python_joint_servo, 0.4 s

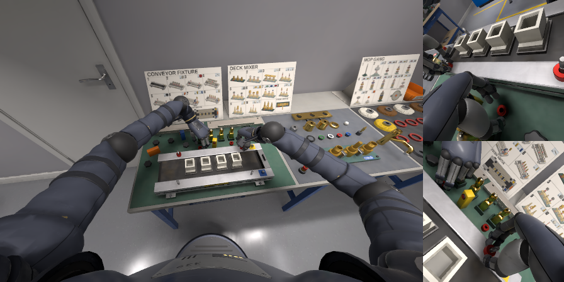R joints 43 43 -55 111 38 -69 33, 539 -145 75, 2 -1 -100, 92 39 2, 14, tips 15 30 124, 24 59 125, 6 60 125, -10 43 56, -22 42 51. L joints 67 11 -69 42 100 -89 -100, 577 60 36, 0 0 -100, 60 80 0, 32, tips 15 -23 124, 24 -71 125, 6 -71 125, -10 -40 66, -21 -39 60. Torso joints 699. Base. Head 0 50. Camera 126 0 603, 64 0 -77, 0 -100 0
right.servo_j([0.757, 0.749, -0.952, 1.934, 0.672, -1.197, 0.580])
right.gripper.move(0.014)
right.move_thumb(0.015, 0.030, 0.124)
right.move_index(0.024, 0.059, 0.125)
right.move_middle(0.006, 0.060, 0.125)
right.move_ring(-0.010, 0.043, 0.056)
right.move_little(-0.022, 0.042, 0.051)
left.servo_j([1.168, 0.185, -1.211, 0.737, 1.739, -1.561, -1.748])
left.gripper.move(0.032)
left.move_thumb(0.015, -0.023, 0.124)
left.move_index(0.024, -0.071, 0.125)
left.move_middle(0.006, -0.071, 0.125)
left.move_ring(-0.010, -0.040, 0.066)
left.move_little(-0.021, -0.039, 0.060)
torso.move(0.699)
base.move(0.000, 0.000, 0.000)
head.move(0.000, 0.874)

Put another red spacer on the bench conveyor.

right.servo_j([0.754, 0.748, -0.954, 1.932, 0.668, -1.195, 0.580])
right.gripper.move(0.020)
right.move_thumb(0.014, 0.026, 0.124)
right.move_index(0.024, 0.062, 0.125)
right.move_middle(0.006, 0.063, 0.126)
right.move_ring(-0.011, 0.043, 0.056)
right.move_little(-0.021, 0.041, 0.052)
left.servo_j([1.149, 0.148, -1.213, 0.656, 1.723, -1.548, -1.812])
left.gripper.move(0.027)
left.move_thumb(0.015, -0.025, 0.124)
left.move_index(0.024, -0.069, 0.125)
left.move_middle(0.006, -0.069, 0.125)
left.move_ring(-0.010, -0.040, 0.065)
left.move_little(-0.021, -0.039, 0.059)
